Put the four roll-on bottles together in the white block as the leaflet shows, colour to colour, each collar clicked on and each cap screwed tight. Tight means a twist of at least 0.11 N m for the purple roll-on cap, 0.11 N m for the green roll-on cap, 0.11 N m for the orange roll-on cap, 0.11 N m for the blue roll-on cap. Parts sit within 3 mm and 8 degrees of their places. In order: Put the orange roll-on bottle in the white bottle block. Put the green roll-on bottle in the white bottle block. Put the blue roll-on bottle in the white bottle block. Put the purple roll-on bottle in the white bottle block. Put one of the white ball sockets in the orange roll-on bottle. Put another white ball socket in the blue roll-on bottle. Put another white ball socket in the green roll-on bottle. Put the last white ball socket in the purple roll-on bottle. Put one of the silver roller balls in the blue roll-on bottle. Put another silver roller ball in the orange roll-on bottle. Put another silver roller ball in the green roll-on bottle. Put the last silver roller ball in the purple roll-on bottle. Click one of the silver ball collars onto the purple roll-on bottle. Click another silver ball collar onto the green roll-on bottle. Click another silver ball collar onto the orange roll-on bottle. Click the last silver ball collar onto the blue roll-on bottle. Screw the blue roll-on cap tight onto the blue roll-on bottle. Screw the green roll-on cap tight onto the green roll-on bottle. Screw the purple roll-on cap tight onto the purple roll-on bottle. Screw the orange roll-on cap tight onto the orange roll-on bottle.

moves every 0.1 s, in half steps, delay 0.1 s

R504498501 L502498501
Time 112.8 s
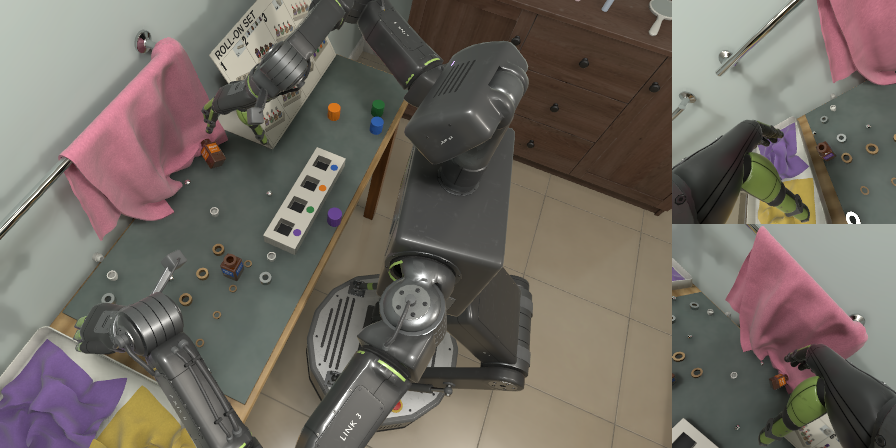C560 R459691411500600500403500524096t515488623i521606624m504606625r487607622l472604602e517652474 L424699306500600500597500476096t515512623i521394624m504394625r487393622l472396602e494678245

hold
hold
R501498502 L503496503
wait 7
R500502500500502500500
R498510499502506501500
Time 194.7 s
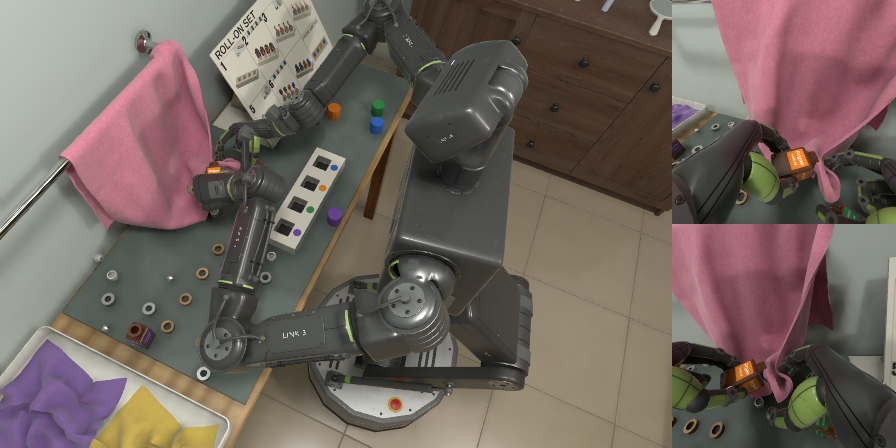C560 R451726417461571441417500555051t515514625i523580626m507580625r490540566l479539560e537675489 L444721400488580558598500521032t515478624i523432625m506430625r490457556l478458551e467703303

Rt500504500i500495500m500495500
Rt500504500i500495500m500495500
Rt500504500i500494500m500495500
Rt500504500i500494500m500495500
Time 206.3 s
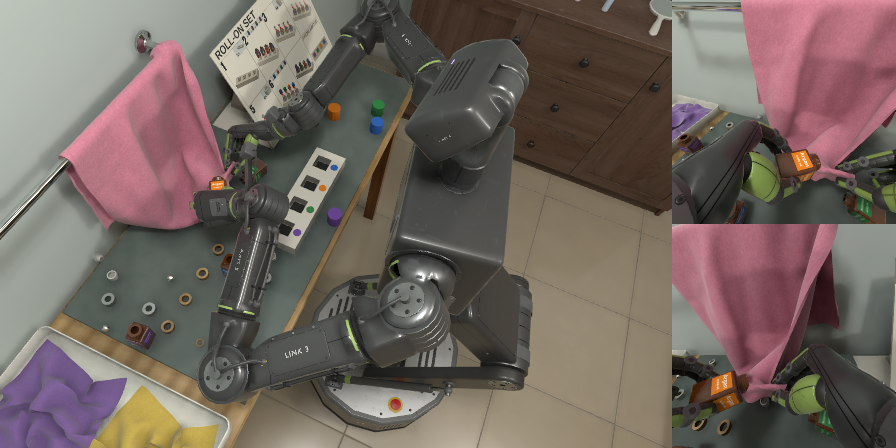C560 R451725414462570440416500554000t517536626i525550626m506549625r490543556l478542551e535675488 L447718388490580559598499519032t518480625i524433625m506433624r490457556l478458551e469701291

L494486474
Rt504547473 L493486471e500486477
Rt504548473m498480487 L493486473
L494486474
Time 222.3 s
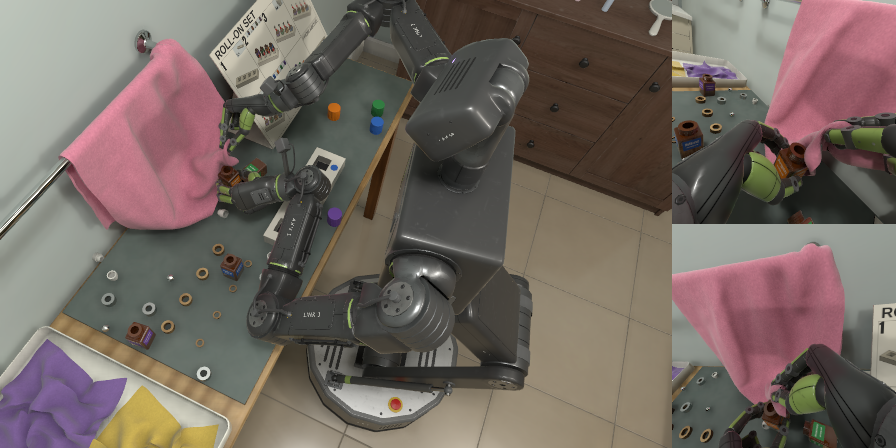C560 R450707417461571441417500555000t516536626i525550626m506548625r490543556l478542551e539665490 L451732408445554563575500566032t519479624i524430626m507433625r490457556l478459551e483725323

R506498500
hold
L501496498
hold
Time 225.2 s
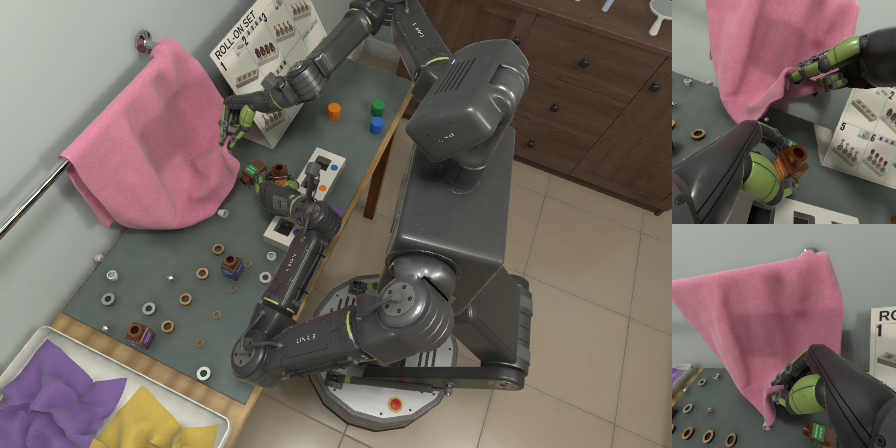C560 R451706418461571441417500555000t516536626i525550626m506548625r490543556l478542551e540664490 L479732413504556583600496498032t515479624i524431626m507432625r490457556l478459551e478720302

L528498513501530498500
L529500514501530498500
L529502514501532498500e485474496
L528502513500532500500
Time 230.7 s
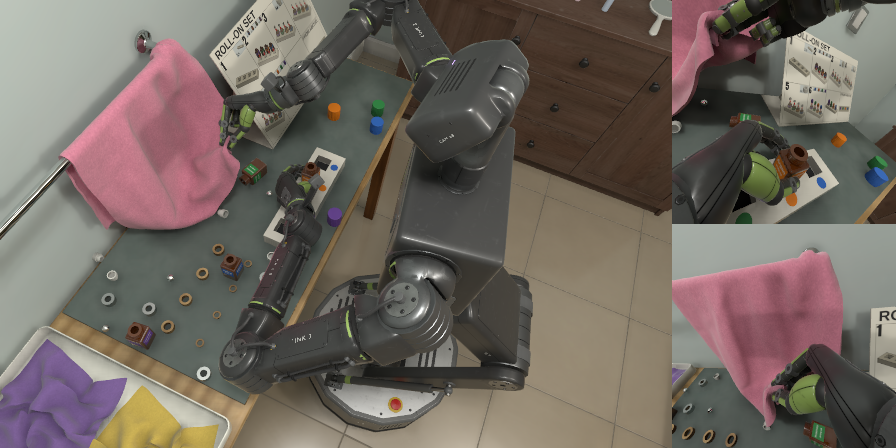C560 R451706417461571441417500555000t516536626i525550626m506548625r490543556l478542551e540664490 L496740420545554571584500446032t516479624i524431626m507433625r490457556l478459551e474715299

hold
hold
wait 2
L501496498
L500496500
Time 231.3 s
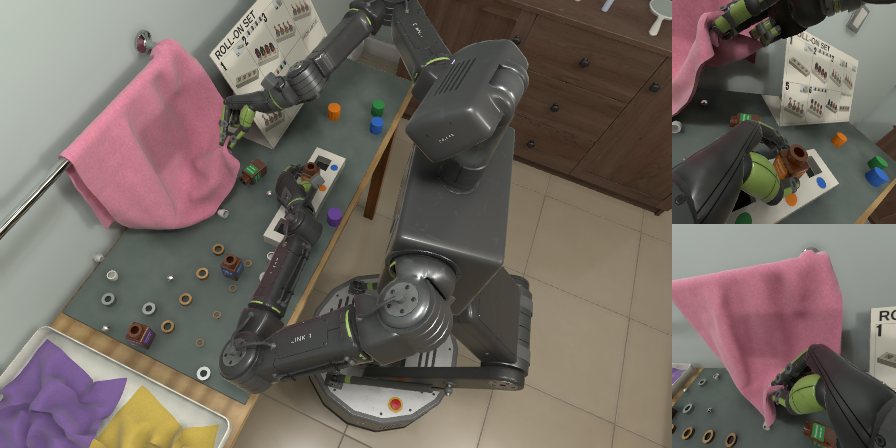C560 R451706418461571441417500555000t516536626i525550626m506548625r490543556l478542551e540664490 L496740420545554571584499446032t516479624i524431626m507433625r490457556l478459551e474715299

hold
L500496500
L500498500
L502500501
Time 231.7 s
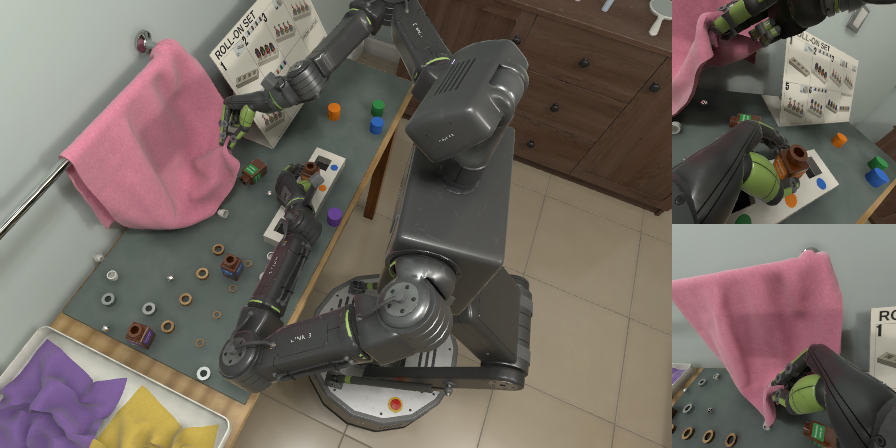C560 R451706418461571441417500555000t516536626i525550626m506548625r490543556l478542551e540664490 L496740421545554571584499446032t516479624i524431626m507433625r490457556l478459551e474715300

L504502499
L502502499
L501506498
L501508498
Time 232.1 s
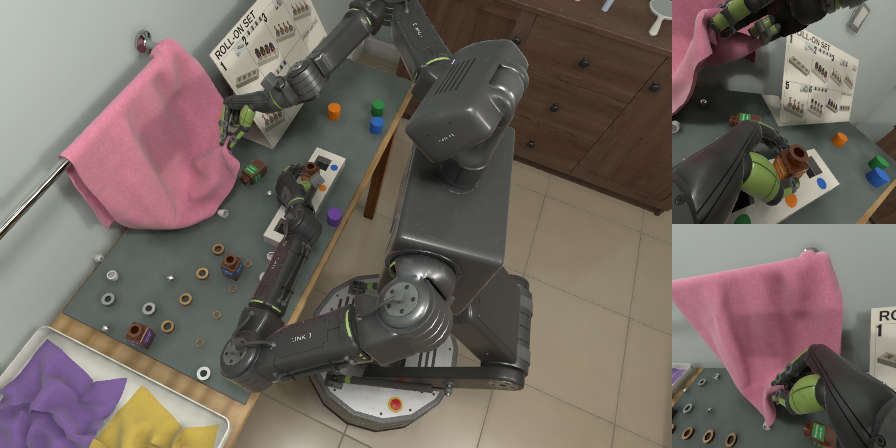C560 R451706418461571441417500555000t516536626i525550626m506548625r490543556l478542551e540664490 L496741421545554571584499446032t516479624i524431626m507433625r490457556l478459551e475715300

L501508496
L501506496
L502504499
hold
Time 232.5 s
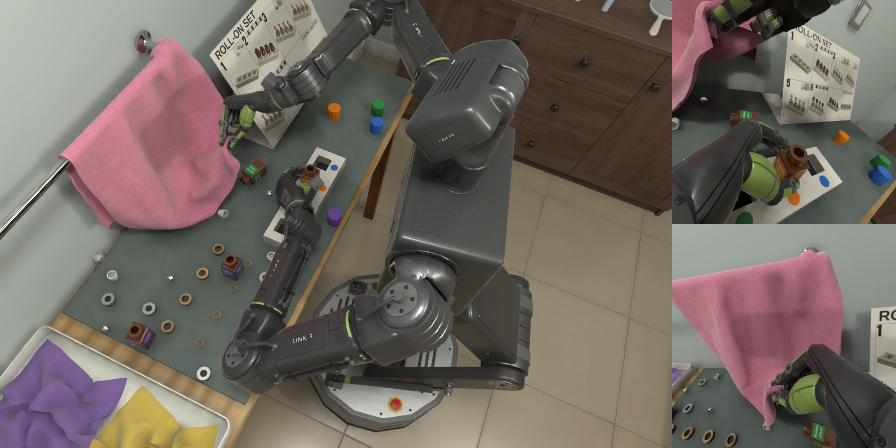C560 R451706418461571441417500555000t516536626i525550626m506548625r490543556l478542551e540664490 L496743421545554571584499446032t516479624i524431626m507433625r490457556l478459551e476716299

hold
hold
L501500498
L501502498
L502504499
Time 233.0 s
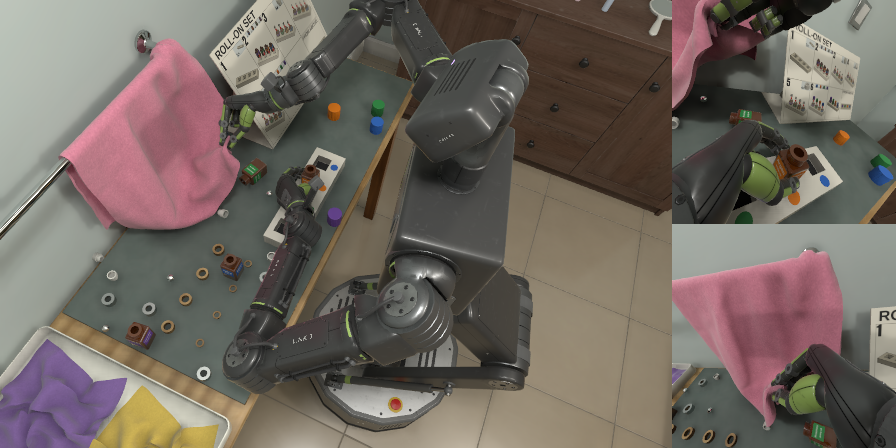C560 R451706418461571441417500555000t516536626i525550626m506548625r490543556l478542551e540664490 L496744421545554571584499446032t516479624i524431626m507433625r490457556l478459551e476717300

L503506497
L503504497
L501504498
L501506498
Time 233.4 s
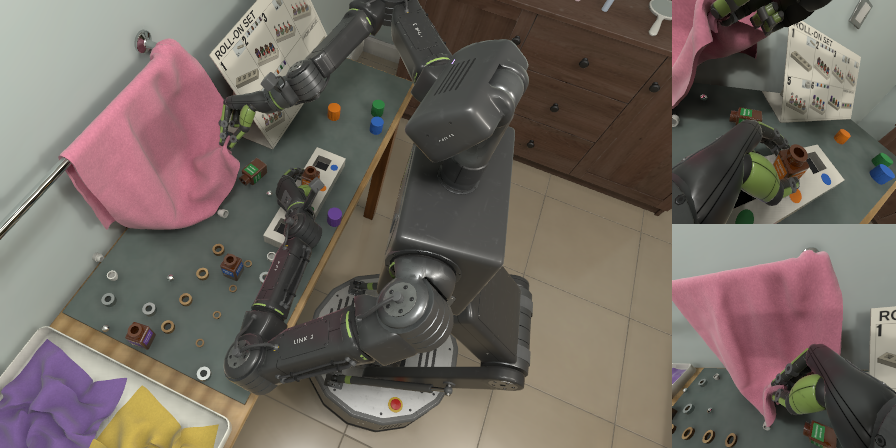C560 R451706418461571441417500555000t516536626i525550626m506548625r490543556l478542551e540664490 L496745421545554571584500446032t516479624i524431626m507433625r490457556l478459551e476718299

L501498498
hold
hold
hold
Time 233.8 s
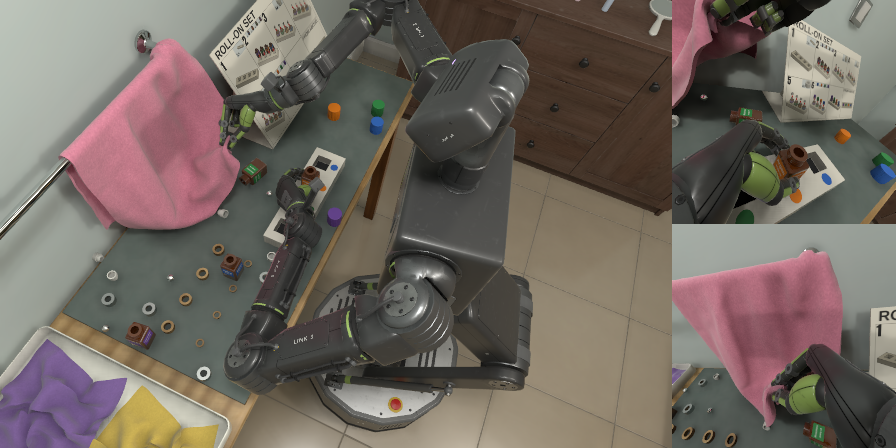C560 R451706418461571441417500555000t516536626i525550626m506548625r490543556l478542551e540664490 L496745421545555570584499446032t516479624i524431626m507433625r490457556l478459551e476717299

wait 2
Lt503465488i497519494m499517493
Lt501486497i499508498m500507498
Lt500501500i500499500m500499500
Lt500503500i500497500m500497500
Lt501504500i500495500m500495500
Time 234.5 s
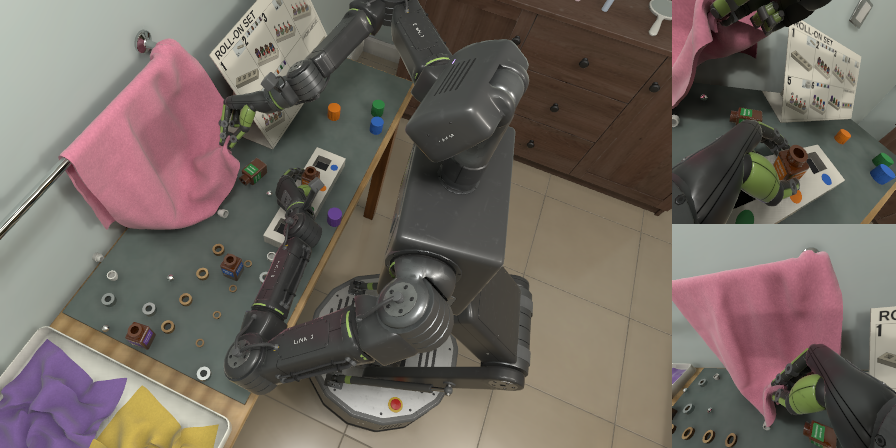C560 R451706418461571441417500555000t516536626i525550626m506548625r490543556l478542551e540664490 L496745421545555570584499446036t515481625i524430626m507431626r490457556l478459551e476718299

Lt501512499i500485499m500485499r500501504l500502503
Lt500511500m500485500l500502506
Lt499507500i500491500m500489500r500503504l500502507
Lt499501500r500501505
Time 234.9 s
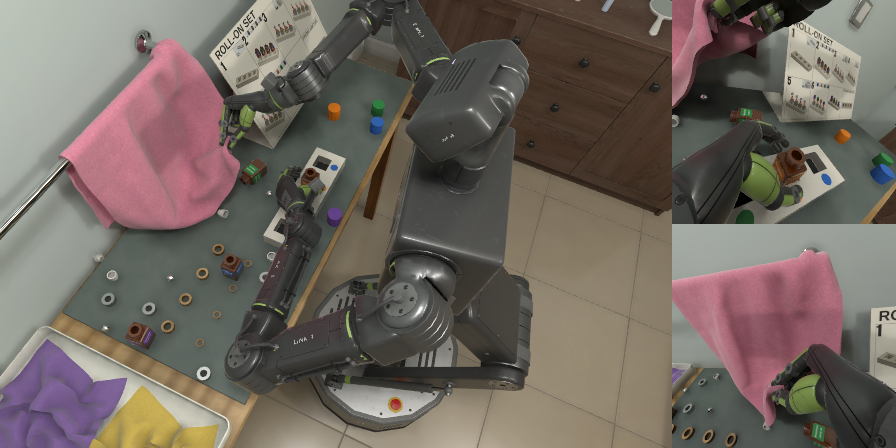C560 R451706418461571441417500555000t516536626i525550626m506548625r490543556l478542551e540664490 L496745421545555570584499446060t516492624i524416625m507417625r490458560l479461555e476717299

Lr500501505l500500505
Lr500500504l500500506
Ll500499506
L501500498r500500501l500499504
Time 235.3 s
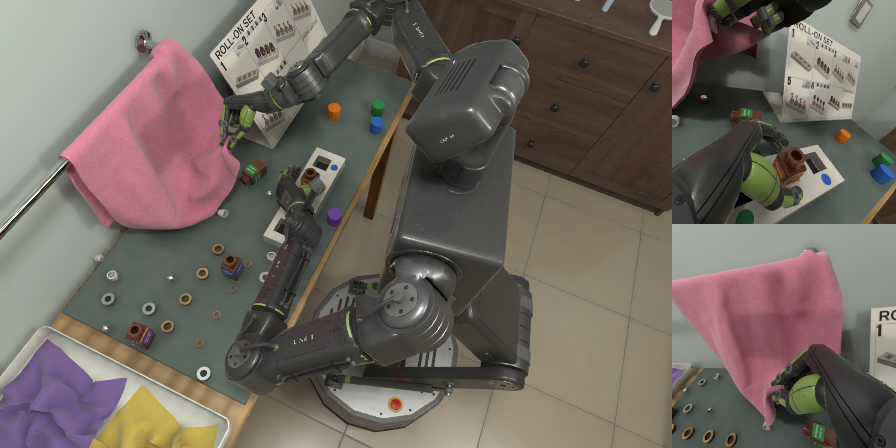C560 R451706418461571441417500555000t516536626i525550626m506548625r490543556l478542551e540664490 L496745421545555571584500446061t515491624i524415626m507415625r490460565l479462561e476717299

hold
Ll500499502
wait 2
L499498496l500500501
L498492491
L495482486l499500500
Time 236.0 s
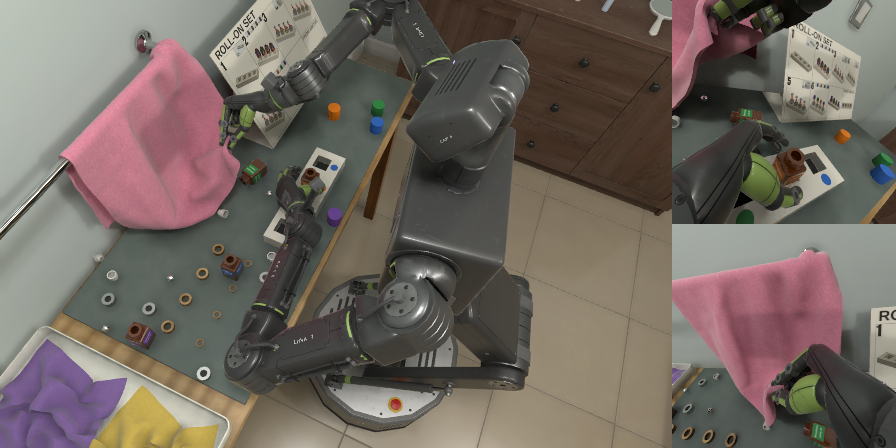C560 R451706418461571441417500555000t516536626i525550626m506548625r490543556l478542551e540664490 L496744420545555570584500446061t515491624i524415626m507415625r490460566l479461564e476717299

L492472483l500500499
L491464479500502500500l500500498
L490462477498504501500
L481462477495506505500l500500498
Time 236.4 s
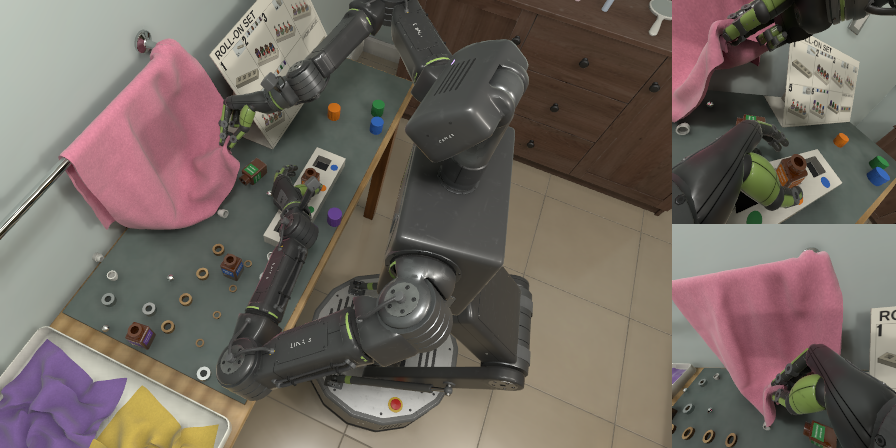C560 R451706418461571441417500555000t516536626i525550626m506548625r490543556l478542551e540664490 L494738417546555570584499446061t515491624i524415626m507415625r490460566l479461563e474713296

L477464476492508508500l500500498
L477468477492510508500e468422488
L480472480492510506500
L483478485493508504500l500500499
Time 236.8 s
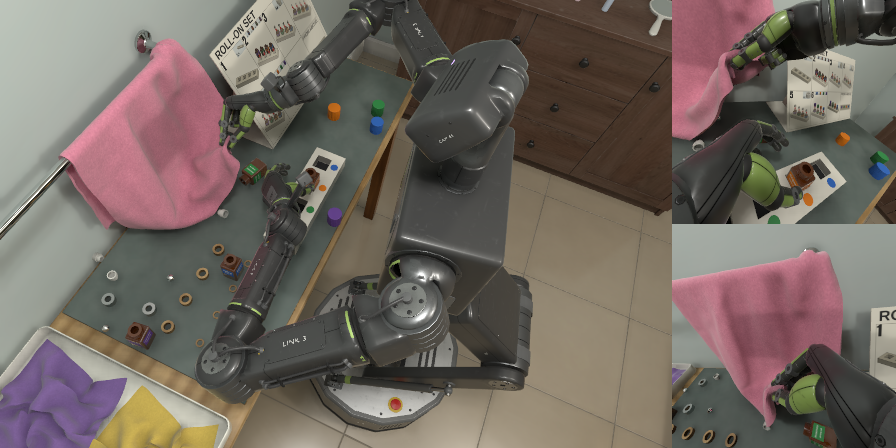C560 R451706418461571441417500555000t516536626i525550626m506548625r490543556l478542551e540664490 L489732412547561564581500441061t515491624i524415626m507415625r490460566l478461561e468700293

L492484492495504503500
L497492495
L501496496499502502500
L501498498
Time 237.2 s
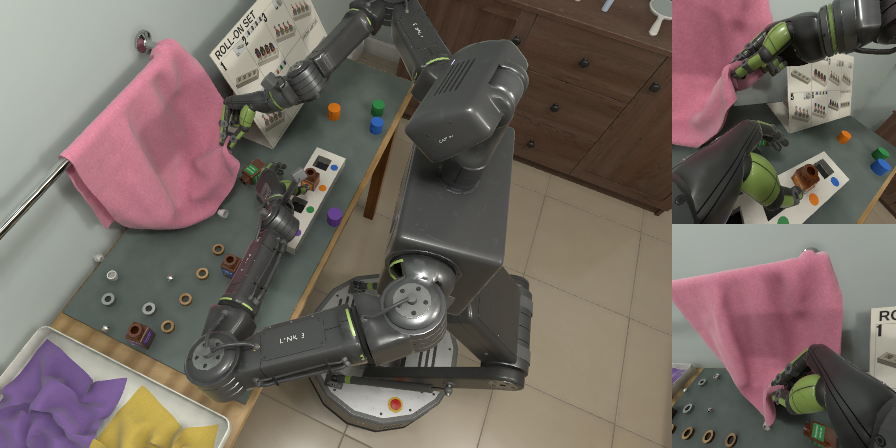C560 R451706418461571441417500555000t516536626i525550626m506548625r490543556l478542551e540664490 L487729410547564561579500439061t515491624i524415626m507415625r490460566l478461560e466692292

L501498498500500500500
hold
R499496502502500501500
R498492506506502500500
R495488513513504499500
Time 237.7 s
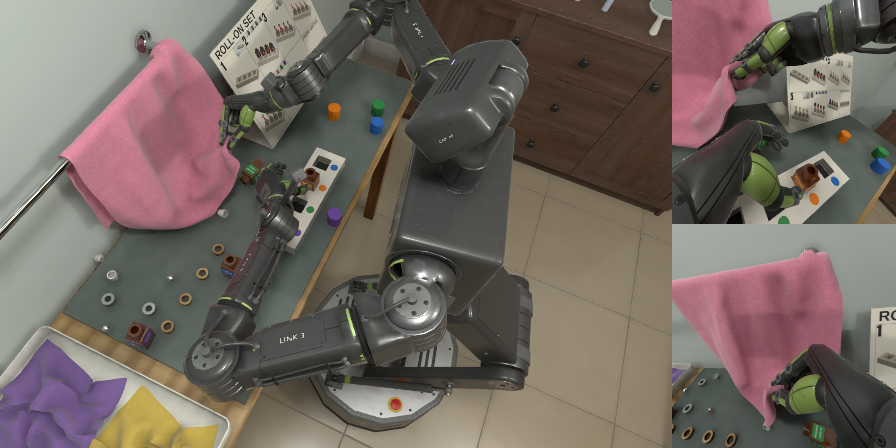C560 R451706418461571441417500555000t516536626i525550626m506548625r490543556l478542551e540664490 L487729410547564560579500438061t515491624i524415626m507415625r490460566l478461560e465691292

R489484520519506499500
R484480529523508498500
R481478532525508498500
R481476532527508499500
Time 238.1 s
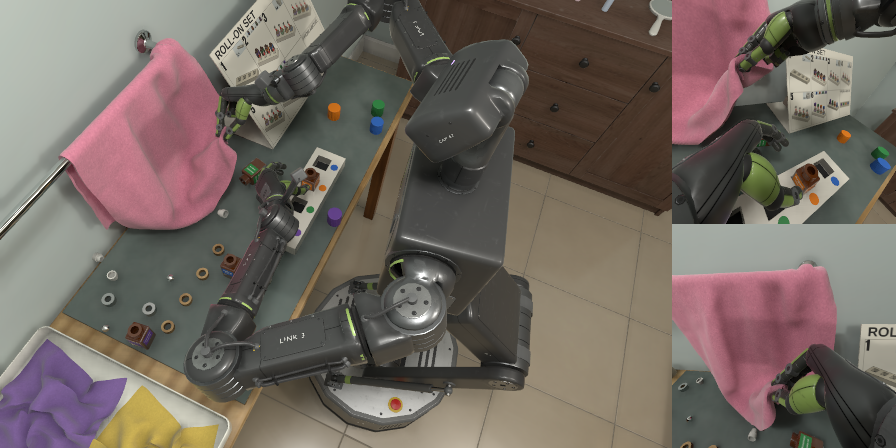C560 R448703423459578453419493558000t516536626i525550626m506548625r490543556l478542551e538661489 L487729410547564560579500438061t515491624i524415626m507415625r490460566l478461560e465691292

R481476532527510499500
R480480528529510499500
R477488525529508499500
R474498522530508497500
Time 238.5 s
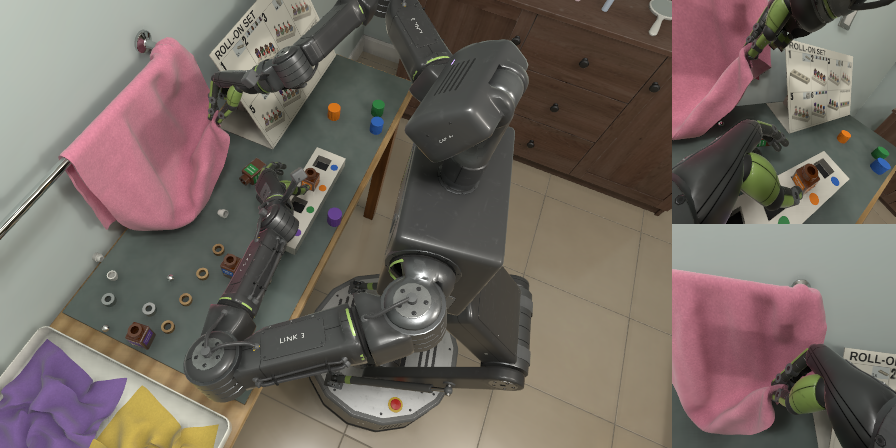C560 R443700431458586472423482561000t517536626i525550626m506548625r490543556l478542551e534656486 L487729410547564560579500438061t515491624i524415626m507415625r490460566l478461560e465691292

R474508520530510497500m498480486e461482475
R473516518529510499500
R471522517529510499500
R471526517527508499500
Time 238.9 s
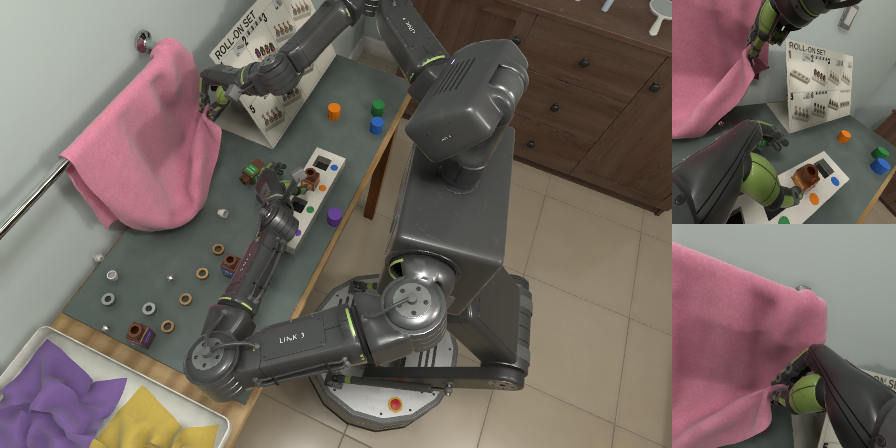C560 R437701437458590494427470561000t517537625i525550626m506548626r490543556l478542551e527653481 L487729410547564560579500438061t515491624i524415626m507415625r490460566l478461560e466691292

R473526516527508499500
R476528514527508499500
R478530513525508500500
R481534510519506499500
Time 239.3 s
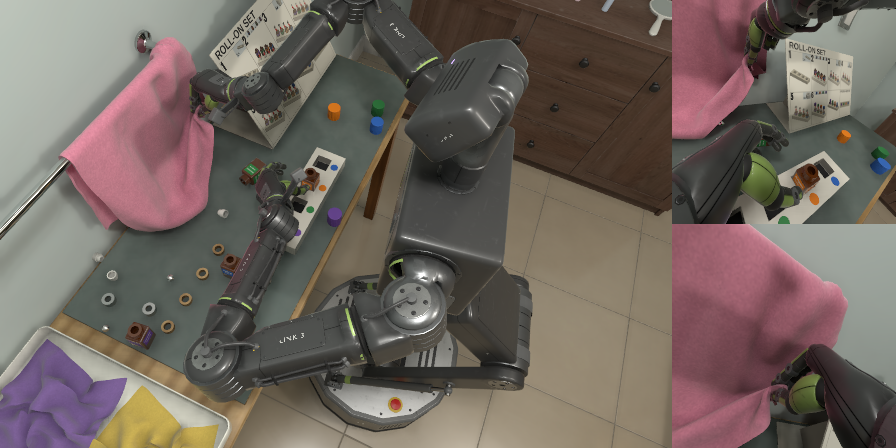C560 R431708442459590515430459558000t517537625i525550626m506548626r490543556l478542551e518654475 L487729410547564560579500438061t515491624i524415626m507415625r490460566l478461560e466691292

R486538507516506500500
R491540504513504499500
R495538503510504501500
R499526502
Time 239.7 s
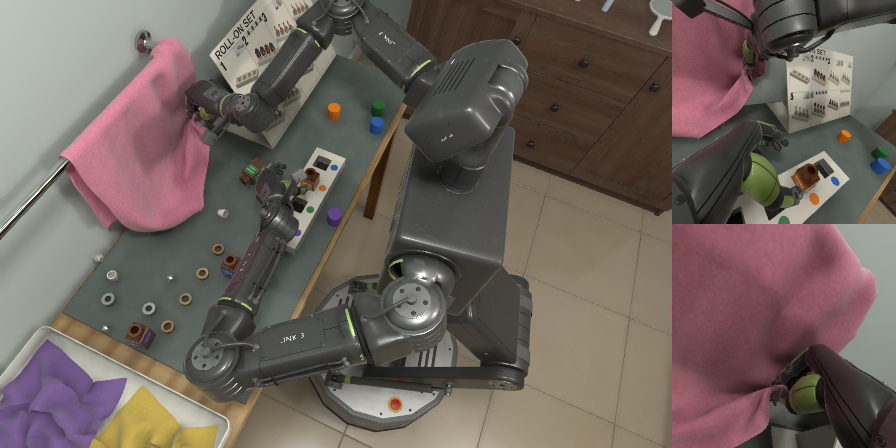C560 R427716444461588528432452555000t517537625i525550626m506548626r490543556l478542551e511658471 L487729410547564560579500438061t515491624i524415626m507415625r490460566l478461560e466691292

R502514501504500501500
R502504501
hold
hold
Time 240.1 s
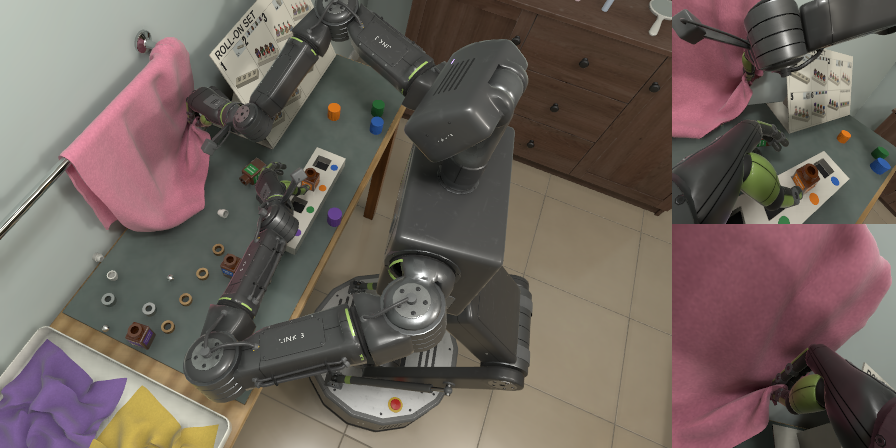C560 R427721445461587531432450554000t517537625i525550626m506548626r490543556l478542551e510660469 L487729410547564560579500438061t515491624i524415626m507415625r490460566l478461560e466691292

hold
hold
hold
R502496501
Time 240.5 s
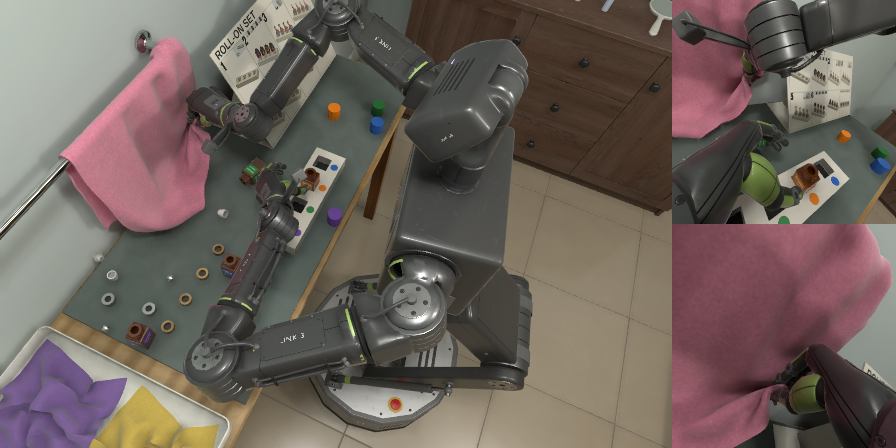C560 R427721445461587531432450554000t517537625i525550626m506548626r490543556l478542551e510660469 L487729410547564560579500438061t515491624i524415626m507415625r490460566l478461560e466691292

hold
hold
hold
hold
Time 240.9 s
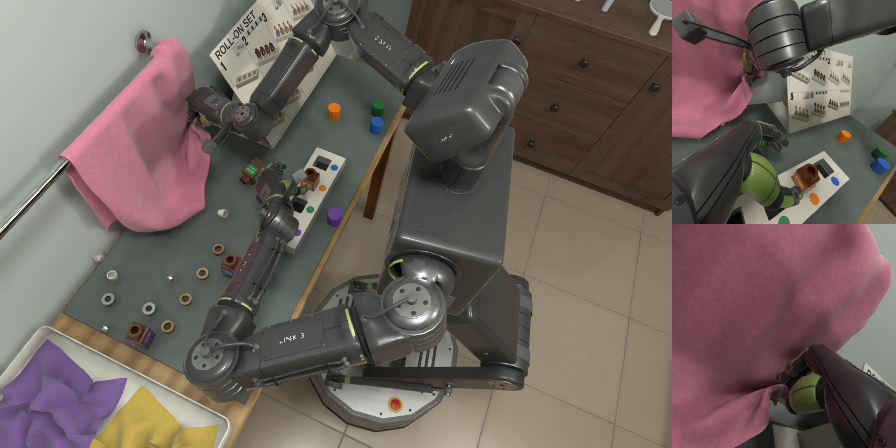C560 R427721445461587531432450554000t517537625i525550626m506548626r490543556l478542551e510660470 L487729410547564560579500438061t515491624i524415626m507415625r490460566l478461560e466691292

hold
hold
R501494498502502501500
R499490498
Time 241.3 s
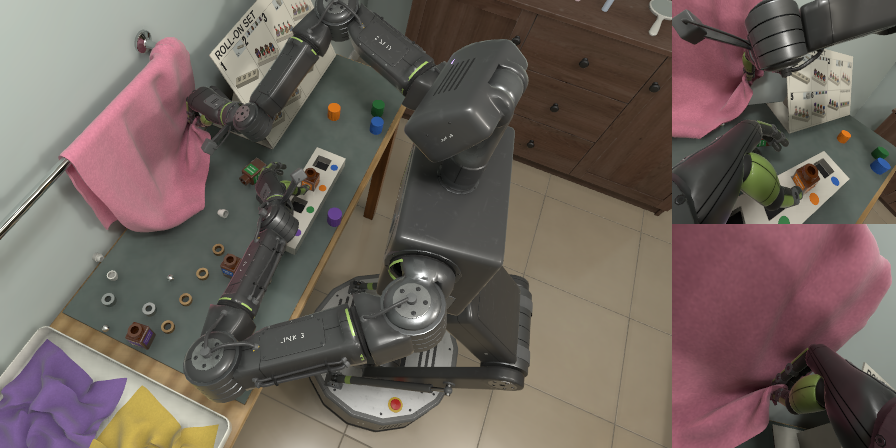C560 R427721445461587531432450554000t517537625i525550626m506548626r490543556l478542551e510660470 L487729410547564560579500438061t515491624i524415626m507415625r490460566l478461560e466691292

R499480498503500503500
R498472499505500505500
R498466499507500506500
R497462497506500508500
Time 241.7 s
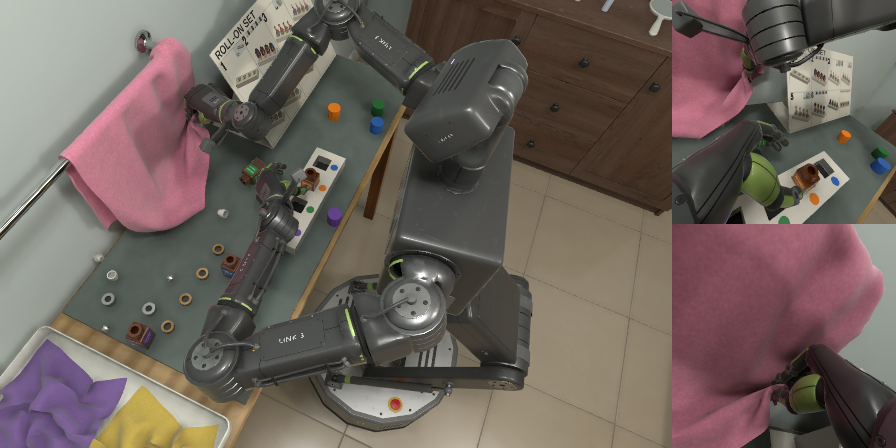C560 R426717445459585533434447553000t517537625i525550626m506548626r490543556l478542551e509659469 L487729410547564560579500438061t515491624i524415626m507415625r490460566l478461560e466691292

R492462500506500508500
R488462507506500508500
R482466512506500508500
R480474513507500506500
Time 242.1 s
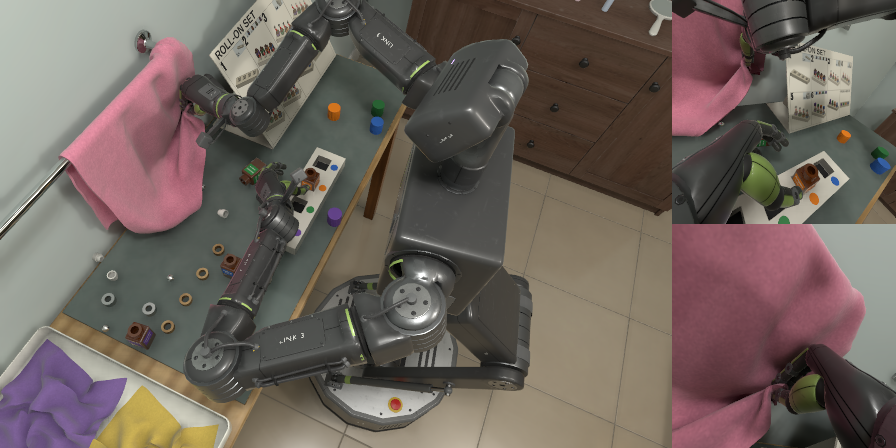C560 R424709446454581537437441551000t517537625i526550626m506549626r490543556l478542551e510656468 L487729410547564560579500438061t515491624i524415626m507415625r490460566l478461560e466691292

R479478511507500506500
R480480511505500505500
R488486507503500505500
R495492505
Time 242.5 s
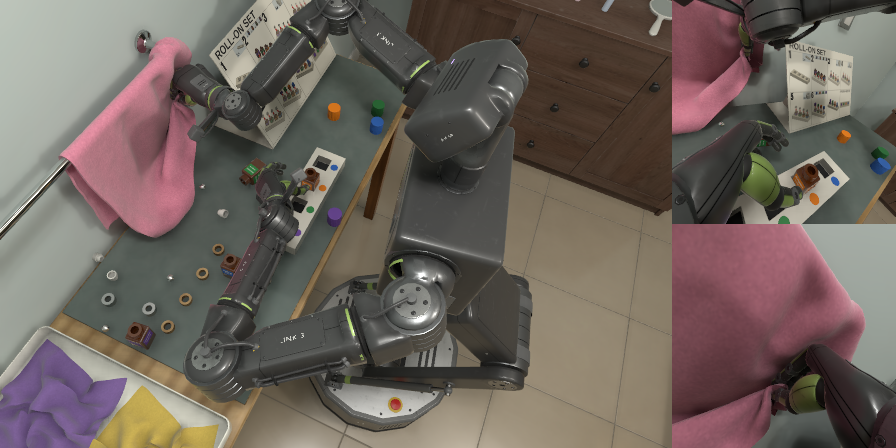C560 R419705449451578540439437548000t517537625i526550626m506549626r490543556l478542551e509655468 L487729410547564560579500438061t515491624i524415626m507415625r490460566l478461560e466691292

R498496501
hold
hold
hold
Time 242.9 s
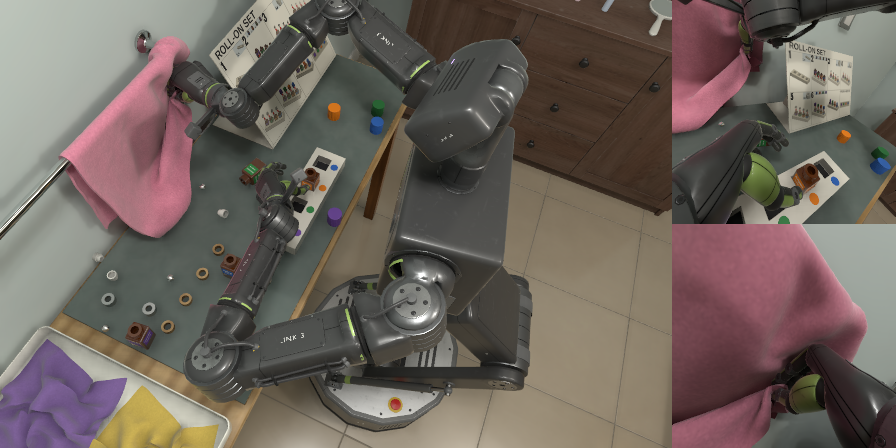C560 R418704450450577540440436548000t517537625i526550626m506549626r490543556l478542551e509655468 L487729410547564560579500438061t515491624i524415626m507415625r490460566l478461560e466691292

hold
hold
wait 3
R502500501
R501506502
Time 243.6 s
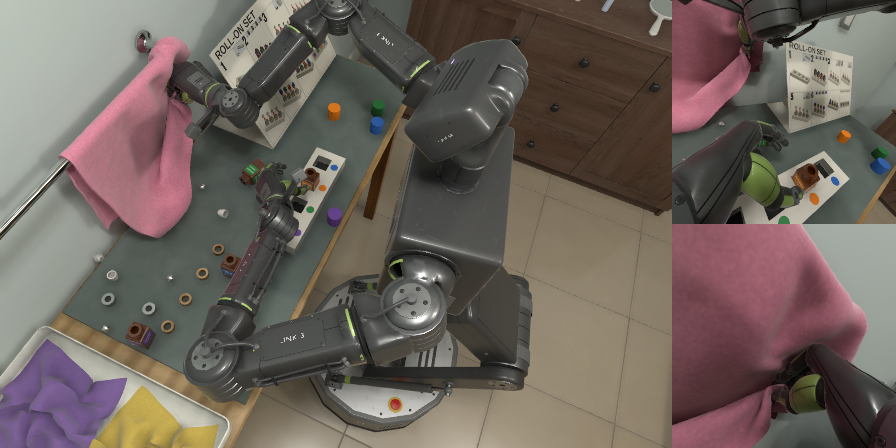C560 R418704450450577540440436548000t517537625i526550626m506549626r490543556l478542551e509655468 L487729410547564560579500438061t515491624i524415626m507415625r490460566l478461560e466691292

R503516505
R503522505
R500530506
R498534506
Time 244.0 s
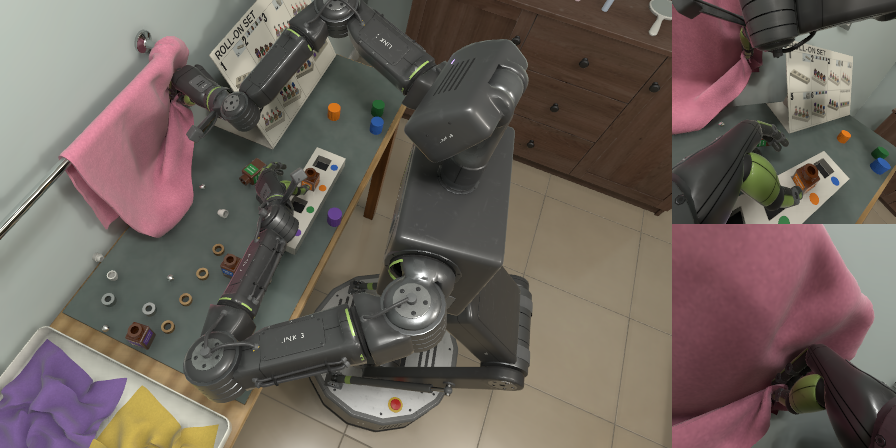C560 R418708451450577540440436548000t517537625i526550626m506549626r490543556l478542551e509657468 L487729410547564560579500438061t515491624i524415626m507415625r490460566l478461560e466691292

R499536504
R502534501
R502530499
R502526499
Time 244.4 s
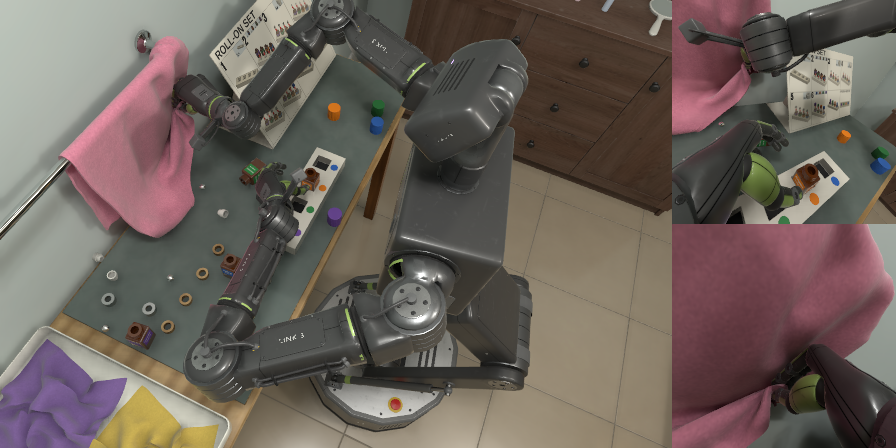C560 R417716452450577540440436548000t517537625i526550626m506549626r490543556l478542551e508661467 L487729410547564560579500438061t515491624i524415626m507415625r490460566l478461560e466691292

R502518501e495506495
R504510501
R502502499
R502498499
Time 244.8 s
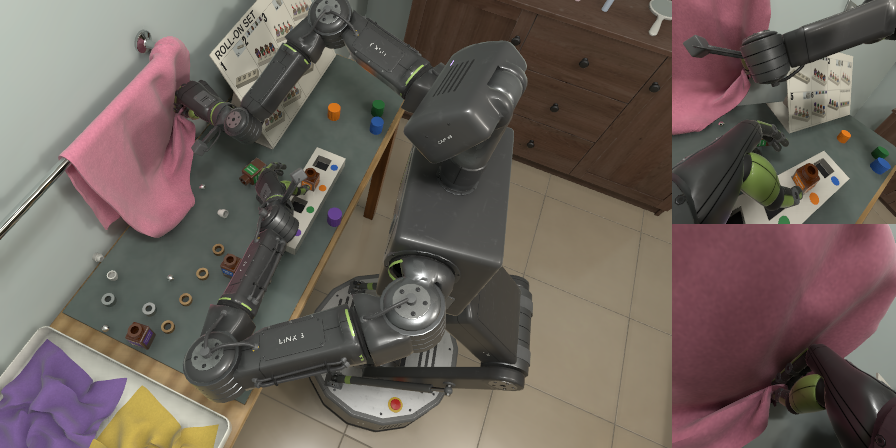C560 R417720452450577540440436548000t517537625i526550626m506549626r490543556l478542551e507663467 L487729410547564560579500438061t515491624i524415626m507415625r490460566l478461560e465691292

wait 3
Rt504542477i492480490m498483488
R505498497t501521491i497495497m500498495r500498503l501498502
Rt499495499i500514501m500516499r500499505l501499505
R505498497t498485499i499518500m500522500r500498506l501498505
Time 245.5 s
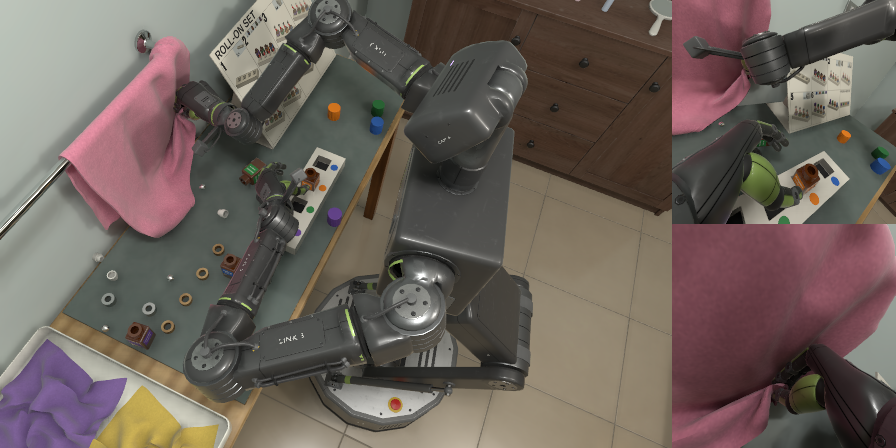C560 R418720452450577540440436548000t517538625i526553626m506551625r490542557l479541552e507663467 L487729410547564560579500438061t515491624i524415626m507415625r490460566l478461560e465691292

R507498498t498481499i499519499m500521500
R509496496t498484500i498512498r500500502
R507496496t500495500i499504499m500503500r500500502l500500502
R505496497m500499500r500500502l500500502
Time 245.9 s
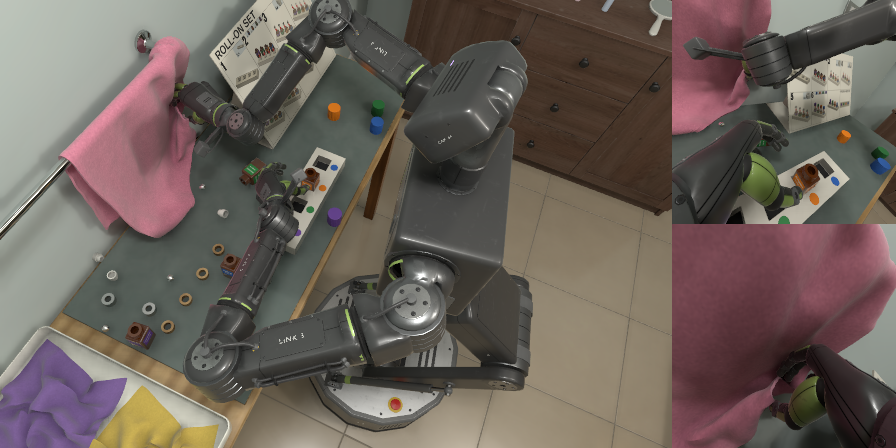C560 R419720451450577540440436548037t515521624i524572625m506574625r490541562l479540556e507663467 L487729410547564560579500438061t515491624i524415626m507415625r490460566l478461560e465691292

R507496496t500502500m500498500
R510496494498500499500t500508499r500500502l500499502
R517492492497500497500t501514498i499496500m500496499r500500499l500500499
R524488488495500495500t500503500i500499500m500498500r500500501l500499501
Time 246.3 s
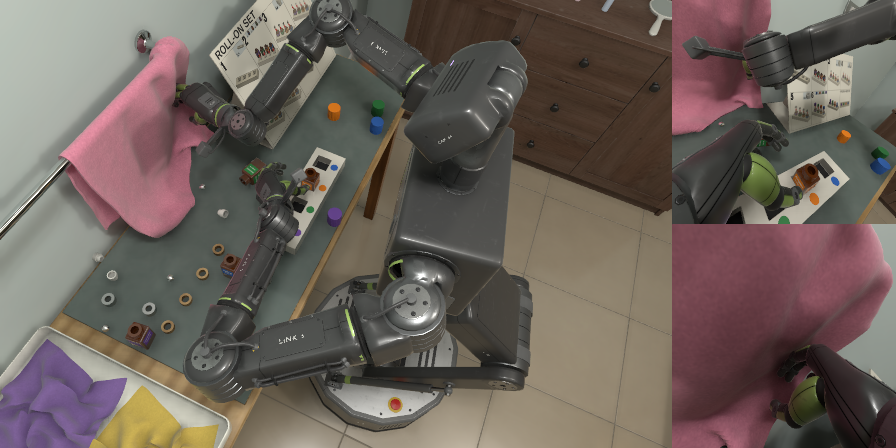C560 R420720451451577540440437549031t515525624i524571625m506572625r490541565l479539559e507663467 L487729410547564560579500438061t515491624i524415626m507415625r490460566l478461560e465691292

R529484485494500492500t500495501m500500501r500500501l500500501
R531484483492500490500
R529486485492500490500i500501500m500501500
R524488488494500492500
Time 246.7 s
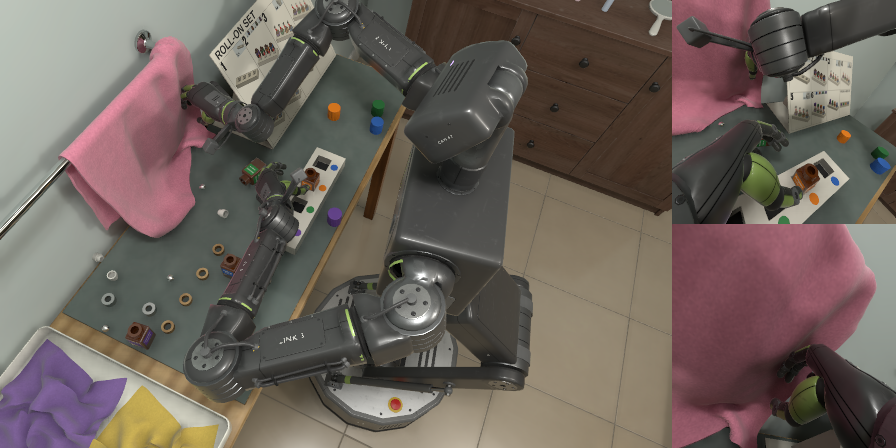C560 R427717447456582536436443552032t515524624i524570625m506571626r490541566l479539559e510660469 L487729410547564560579500438061t515491624i524415626m507415625r490460566l478461560e465691292

R519492492e505486503
R511494497499500498500
R505496497
hold
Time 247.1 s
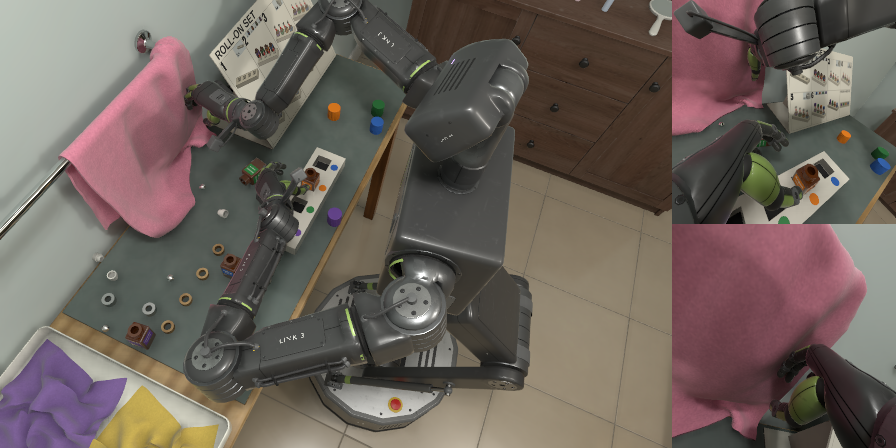C560 R430716446458584534434446553033t515523624i523571625m506571625r490541566l479539560e511657470 L487729410547564560579500438061t515491624i524415626m507415625r490460566l478461560e466691292

hold
hold
hold
hold
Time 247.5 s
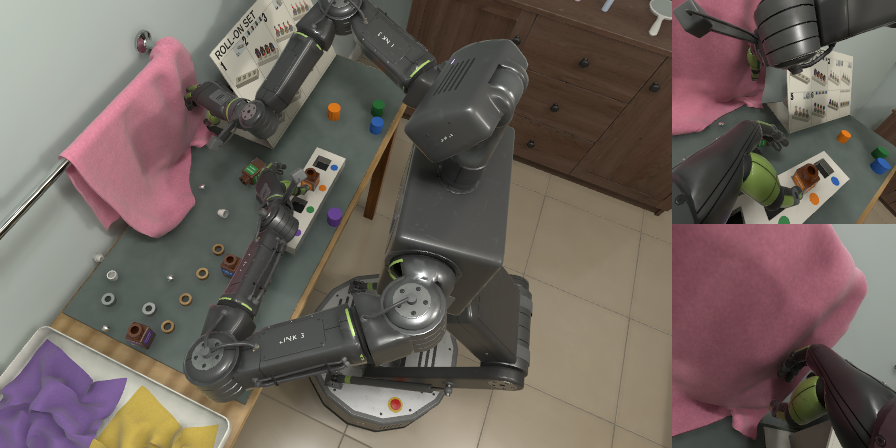C560 R430716446458584534434446553033t515523624i523571625m506571625r490541566l479539560e511657470 L487729410547564560579500438061t515491624i524415626m507415625r490460566l478461560e466691292

hold
hold
hold
hold
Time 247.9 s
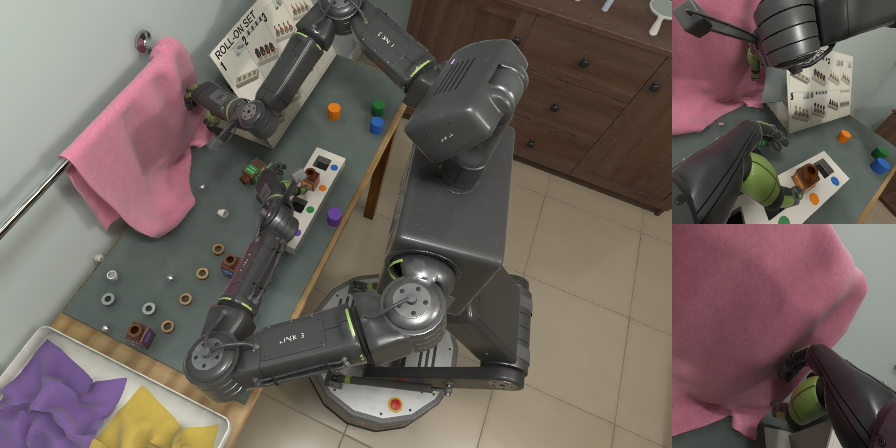C560 R430716446458584534434446553033t515523624i523571625m506571625r490541566l479539560e511657470 L487729410547564560579500438061t515491624i524415626m507415625r490460566l478461560e466691292

hold
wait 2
R509494498497498497500
R517490496495498495500
R532486496492498490500
